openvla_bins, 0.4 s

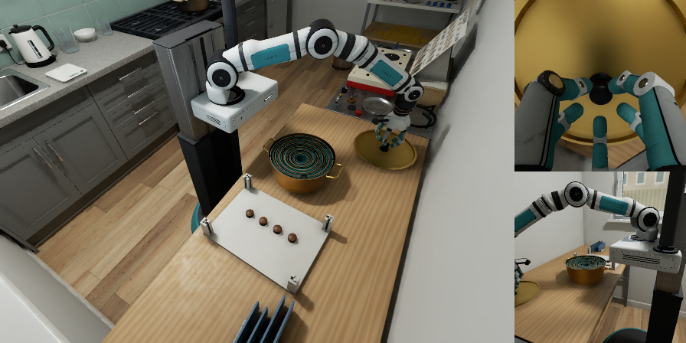R 587 -139 1159, 3 67 74, 73 -53 44, 41, tips 0 -28 147, 27 -9 147, 17 23 147, -17 23 147, -28 -9 147. Base. Camera 835, -3 -67 -74

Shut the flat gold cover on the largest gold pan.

129 141 144 128 128 128 66 128 128 128 128 128 128 128 128 128 128 128 128 128 128 128 128 128 128
